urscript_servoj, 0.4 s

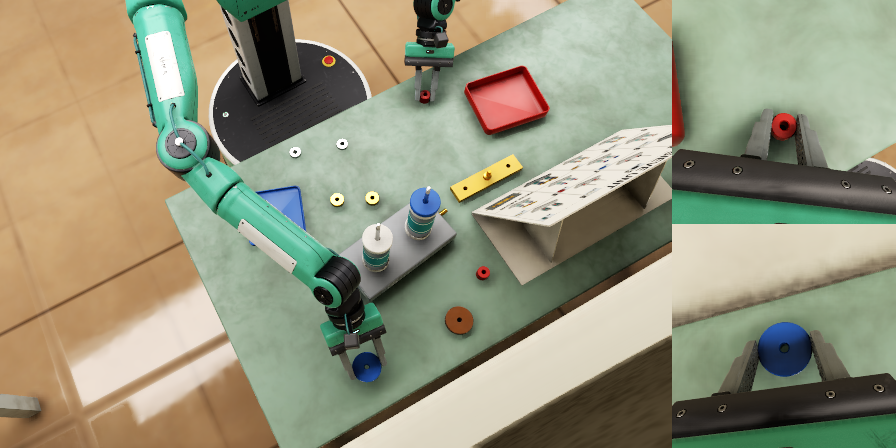R joints 79 19 -85 40 -124 48 -140, 939 -270 51, 66 -9 -74, -13 -99 0, 56. L joints 70 67 -100 138 -151 48 -124, 466 190 20, 55 -39 -74, -57 -82 0, 25. Torso joints 505. Base. Camera 1042 -342 1155, -33 15 -93, 51 86 -5
servoj([1.3821, 0.3385, -1.4764, 0.7044, -2.1604, 0.8372, -2.4463]) # right
rq_move(125) # right
servoj([1.2304, 1.1704, -1.7377, 2.4031, -2.6285, 0.8402, -2.1665]) # left
rq_move(198) # left
set_torso([0.505])
set_base([0.000, 0.000, 0.0000])

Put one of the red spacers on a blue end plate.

servoj([1.4664, 0.4386, -1.4744, 0.9068, -2.1527, 0.9674, -2.3951]) # right
rq_move(148) # right
rq_move(254) # left
set_base([0.000, 0.000, 0.0001])
